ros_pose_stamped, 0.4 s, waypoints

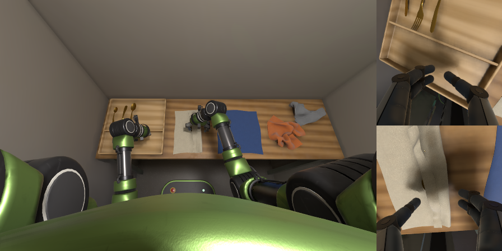R 455 -53 58, 0 0 -100, 0 -100 0, 73, tips 0 -46 146, 12 45 147, -12 44 147. L 390 262 98, 13 31 -94, 30 -92 -26, 18, tips 0 18 145, 12 -17 146, -12 -17 147. Base. Head 0 66. Camera 92 0 916, 41 0 -91, 0 -100 0
right_pose: {position: {x: 0.4547, y: -0.0532, z: 0.0581}, orientation: {x: 1.000, y: 0.002, z: -0.001, w: 0.001}}
right_gripper: {position: 0.0730}
right_thumb: {thumb_x: 0.0000, thumb_y: -0.0456, thumb_z: 0.1458}
right_index: {index_x: 0.0115, index_y: 0.0446, index_z: 0.1466}
right_middle: {middle_x: -0.0115, middle_y: 0.0444, middle_z: 0.1468}
left_pose: {position: {x: 0.3898, y: 0.2621, z: 0.0975}, orientation: {x: -0.976, y: -0.139, z: -0.085, w: 0.145}}
left_gripper: {position: 0.0177}
left_thumb: {thumb_x: 0.0000, thumb_y: 0.0178, thumb_z: 0.1452}
left_index: {index_x: 0.0115, index_y: -0.0167, index_z: 0.1465}
left_middle: {middle_x: -0.0115, middle_y: -0.0172, middle_z: 0.1468}
base: {forward: 0.0000, left: 0.0000, turn_left: 0.000}
head: {pan: 0.001, tilt: 1.150}

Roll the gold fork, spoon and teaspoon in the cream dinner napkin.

right_pose: {position: {x: 0.4583, y: -0.0479, z: 0.0324}, orientation: {x: 1.000, y: 0.002, z: -0.001, w: 0.001}}
right_gripper: {position: 0.0736}
right_thumb: {thumb_x: 0.0000, thumb_y: -0.0459, thumb_z: 0.1458}
right_index: {index_x: 0.0115, index_y: 0.0447, index_z: 0.1465}
right_middle: {middle_x: -0.0115, middle_y: 0.0455, middle_z: 0.1467}
left_pose: {position: {x: 0.3899, y: 0.2621, z: 0.0974}, orientation: {x: -0.976, y: -0.139, z: -0.085, w: 0.145}}
left_gripper: {position: 0.0176}
left_thumb: {thumb_x: 0.0000, thumb_y: 0.0177, thumb_z: 0.1453}
left_index: {index_x: 0.0115, index_y: -0.0166, index_z: 0.1465}
head: {pan: 0.002, tilt: 1.149}
